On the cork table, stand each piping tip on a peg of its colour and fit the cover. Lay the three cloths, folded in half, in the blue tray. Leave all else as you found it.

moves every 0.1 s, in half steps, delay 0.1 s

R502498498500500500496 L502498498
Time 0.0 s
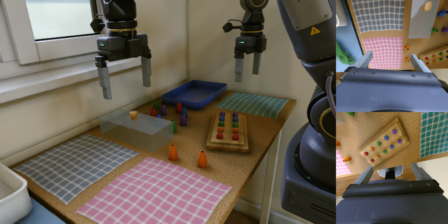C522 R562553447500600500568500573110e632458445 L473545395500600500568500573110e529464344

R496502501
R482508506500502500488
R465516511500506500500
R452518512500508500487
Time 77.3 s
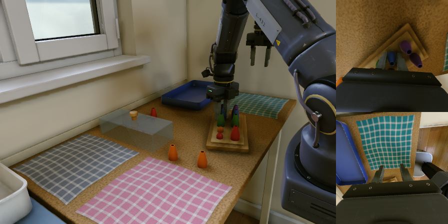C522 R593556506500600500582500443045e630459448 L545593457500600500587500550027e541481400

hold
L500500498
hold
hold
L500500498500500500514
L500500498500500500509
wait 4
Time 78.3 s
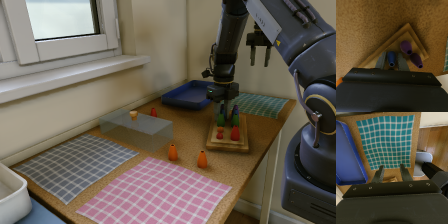C522 R593556506500600500582500443045e630459448 L545594457500600500587500550036e541481400

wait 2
L500486498
L502470498
L502452498
L498438500
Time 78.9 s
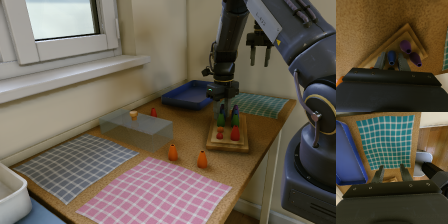C522 R593556507500600500582500443045e630459448 L545591457500600500587500550036e542480399

L483434504502500500500
L467442511503498503505
L440464522507496504500
L420488532509496506500
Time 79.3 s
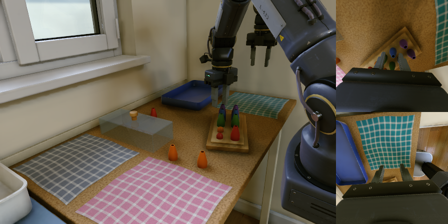C522 R593556506500600500582500443045e630459448 L541579458499600501586500550036e541475393

L406500539509496506500
L406504539509496506506
L404502537511494506500
L407502535511494506503
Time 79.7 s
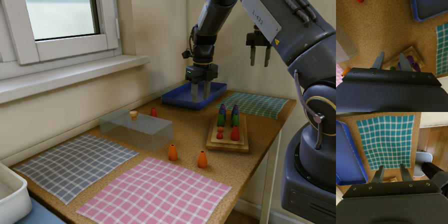C522 R593556507500600500582500443045e630459448 L526578465496600506585500553043e536480395

L407500535511494506500
L407502535509496506500
L405504535509496506500
L405506535511494506500
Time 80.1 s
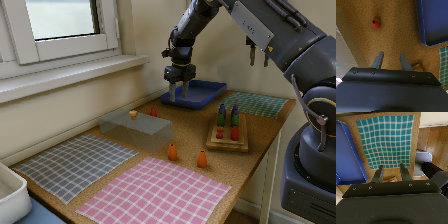C522 R593556506500600500582500443045e630459448 L506578473491599513583500556046e529487398

L411506534510494508500
L418512531510496508500
L444538523
L471562510503498503500
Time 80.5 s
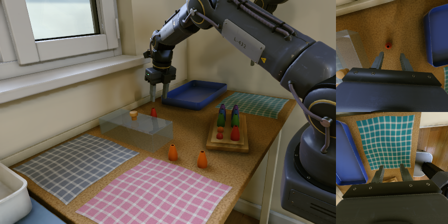C522 R593556506500600500582500443045e630459448 L487580481486597519581500559046e523498402

L489572502
L495564495
L501552496
L502536500
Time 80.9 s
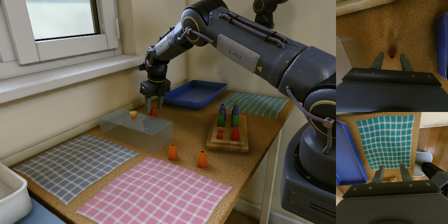C522 R593556506500600500582500443045e630459448 L480592483484597520580500560046e521507405

L502520500
L500506498
hold
hold
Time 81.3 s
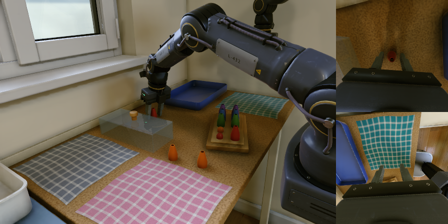C522 R593556506500600500582500443045e630459448 L480599483484597521580500560046e521510406

L500498498500500500496
hold
hold
L500498498502500500496
hold
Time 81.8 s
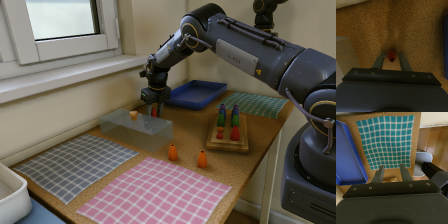C522 R593556506500600500582500443045e630459448 L480599483484597520580500560042e521510406

L500498498500500500496
hold
L502498498500500500496
hold
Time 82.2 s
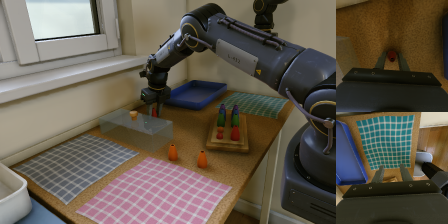C522 R593556506500600500582500443045e630459448 L480599483484597521580500560034e521510406

L501498496500500500496
hold
L500498498500500500496
L500498498
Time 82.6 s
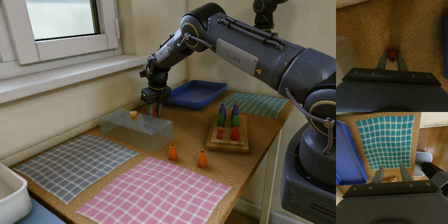C522 R593556506500600500582500443045e630459448 L480599483484597521580500560027e521510406

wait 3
L502486498
L502470500
L500450500
L498438498
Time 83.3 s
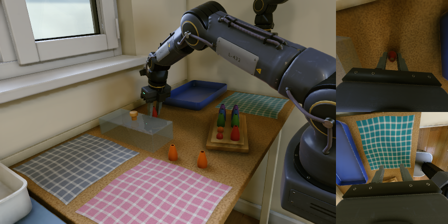C522 R593556506500600500582500443045e630459448 L481597483484597521580500560027e521509406

L501420494
L507418487
L520432472500498500500
L538454457500496498500
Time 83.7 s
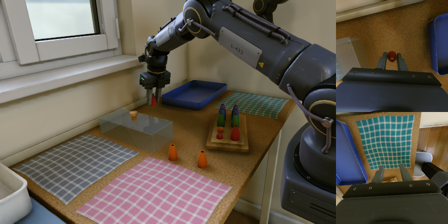C522 R593556506500600500582500443045e630459448 L481582482484596521580500560027e522501402

L558478441500494500500
L566492430500494500500e521428451
L571500425500494500500
L570500423498494498500
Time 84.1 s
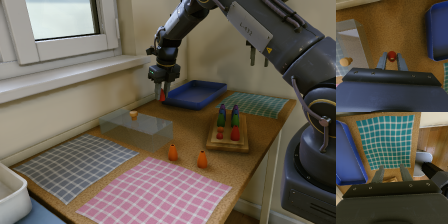C522 R593556506500600500582500443045e630459448 L491576471483596521578500563027e527485393

L572500423498494498500
L572500423498494500500
L570498423500494500500
L569496425500494500500
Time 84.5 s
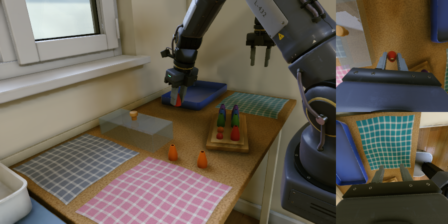C522 R593556506500600500582500443045e630459448 L506576456483596520575500566027e534473384

L567496424500494500500
L567500426498494500500
L567498424498494500500
L567496426498492500500
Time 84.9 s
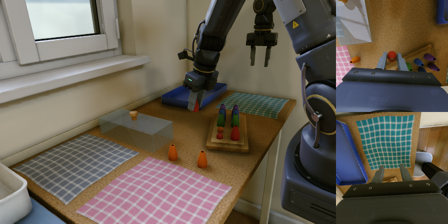C522 R593556506500600500582500443045e630459448 L520576441482596519572500569027e543464375

L564504430500494500500
L556518438500494498500
L540536457
L519546479
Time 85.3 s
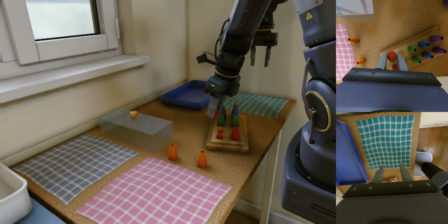C522 R593556506500600500582500443045e629459448 L532577428481596519569500572027e551459368

L506546493
L501536496
L500520498
hold
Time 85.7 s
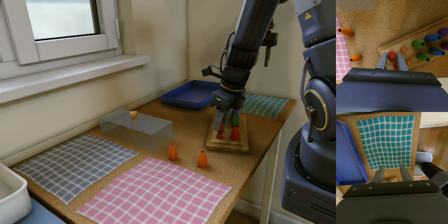C522 R593556507500600500582500443045e629459449 L535586424482597518568499573027e553461376

hold
hold
L500500498
L500506498
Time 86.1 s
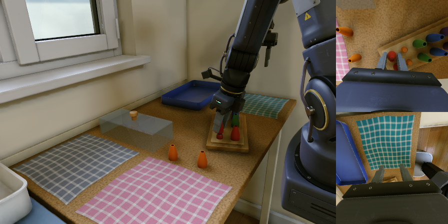C522 R593556506500600500582500443045e629459448 L535587424481597518568499573027e554462377

L500510498
L500512498
L501512496
L501512496
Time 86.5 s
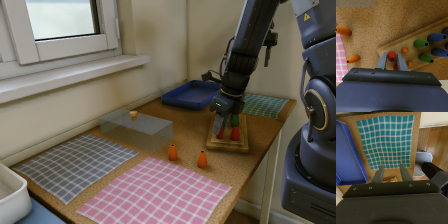C522 R593556506500600500582500443045e629459448 L535589424482597518568499573027e554462380

L500510498
L500510498
L500508498
L500506500
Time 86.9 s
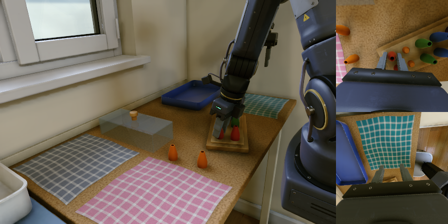C522 R593556506500600500582500443045e629459448 L535592424482597518568499573027e555464382

L500504500
L500498498
hold
hold
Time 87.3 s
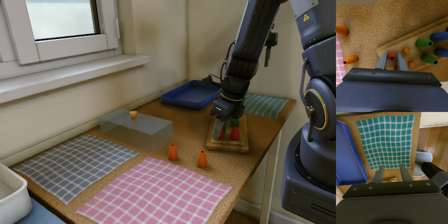C522 R593556506500600500582500443045e629459449 L536592424481597518568499573027e556464383

L500500500
hold
hold
L500500500500500500515
L498500500500500500509
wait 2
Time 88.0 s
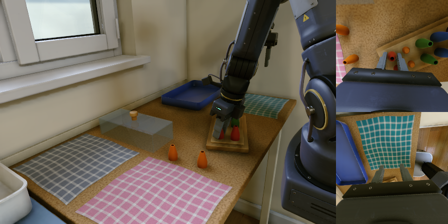C522 R593556506500600500582500443045e629459449 L536592424482597518568500573028e555464383

L502498498
hold
hold
hold
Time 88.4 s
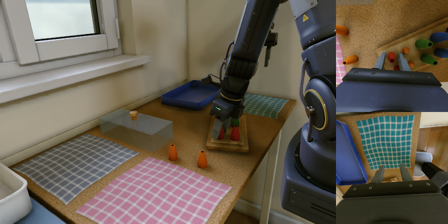C522 R593556506500600500582500443045e629459449 L535592424482597518568500573036e555464383

hold
hold
L501500496
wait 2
L498498498
L498486498
L498472500
L500454498
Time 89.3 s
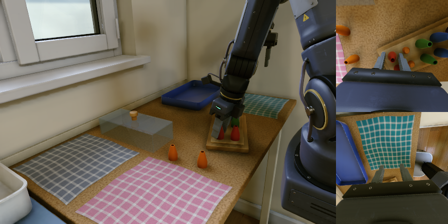C522 R593556507500600500582500443045e629459449 L535592424482597518568500573036e555464382

L497444495500500500504
L486440491498502500500
L471446483497504497505
L451468473493506494500
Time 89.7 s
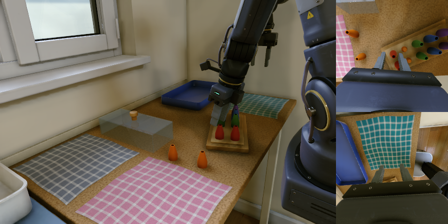C522 R593556506500600500582500443045e629459449 L533580423482597517569500572036e552459370

L434492465490510492509
L423506461488510489500
L421508458488510489500
L417508456486512489500
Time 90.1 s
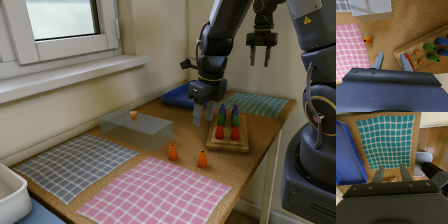C522 R593556506500600500582500443045e629459449 L519578416489599511574500568045e541460361

L421510458486512489500
L426516462488512489500
L433526467490510490506
L454548476493506494500
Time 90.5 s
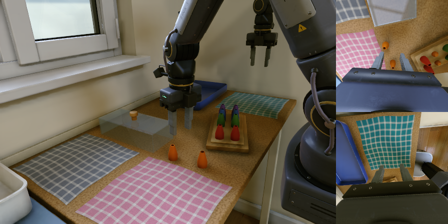C522 R593556506500600500582500443045e630459448 L503581408498600503579500561045e530465358

L479566485
L495572495500500502496
L500562500500500500500
L504548501
